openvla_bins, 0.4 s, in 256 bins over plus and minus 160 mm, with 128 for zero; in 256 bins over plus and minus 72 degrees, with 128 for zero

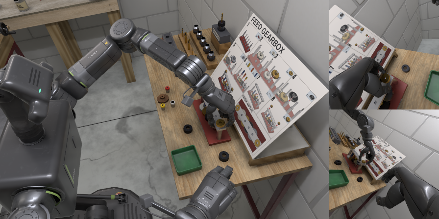R 137 199 633, 40 26 88, 49 -87 3, 51, tips 15 14 124, 23 79 126, 6 79 125, -10 40 66, -21 39 59. L 190 44 840, 10 66 74, -93 -20 30, 22, tips 15 -21 124, 15 -73 126, 6 -44 72, -10 -41 64, -22 -40 58. Base. Camera 782, -10 -66 -74

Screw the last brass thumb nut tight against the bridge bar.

128 128 128 128 128 128 134 128 128 128 128 128 128 128 128 128 128 128 128 128 128 128 129 128 128 121 80 74 59 128 128 128 128 128 128 128 128 128 128 129 129 128 128 129 128 128 128
